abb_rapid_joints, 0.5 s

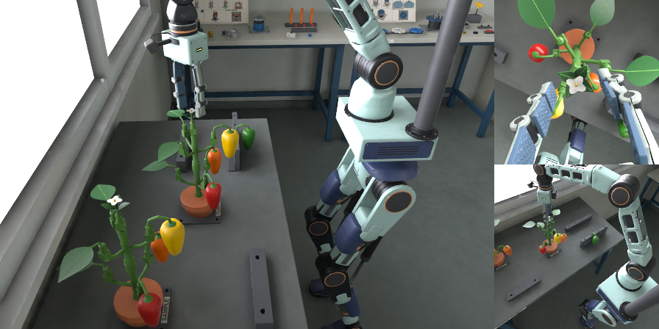R joints -9 31 12 72 -6 79 -23, 563 166 359, -1 0 -100, 71 -71 -1, 58. Torso joints 410. Base. Camera 473 1094 821, -5 -82 -58, -100 6 0
MoveAbsJ [-9.5,30.7,12.4,71.8,-6.3,78.7,-23.5], vmax, fine, tool0;
g_MoveTo 57.6;
Set_torso [410.0];
Set_base [0.0,0.0,0.0];

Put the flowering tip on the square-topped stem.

MoveAbsJ [-10.2,30.6,12.5,59.7,-6.2,90.8,-24.0], vmax, fine, tool0;
Set_base [0.0,0.2,0.0];
